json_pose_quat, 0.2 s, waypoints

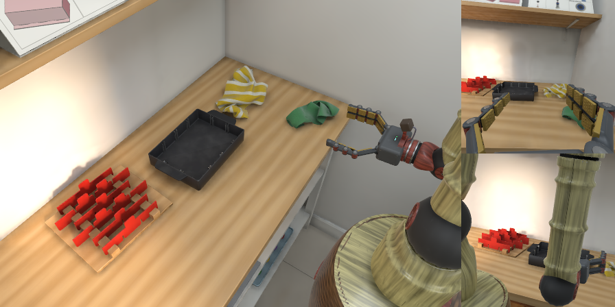R 337 -284 226, 99 2 -11, 3 -99 11, 122. Camera 145 492 927, 39 -54 -74, -80 -60 1
{"arm": {"position": [0.337, -0.284, 0.226], "rotation": [0.033, 0.743, 0.048, 0.667], "gripper": 0.122}}

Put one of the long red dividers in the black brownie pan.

{"arm": {"position": [0.379, -0.244, 0.222], "rotation": [0.011, 0.757, 0.107, 0.644], "gripper": 0.082}}
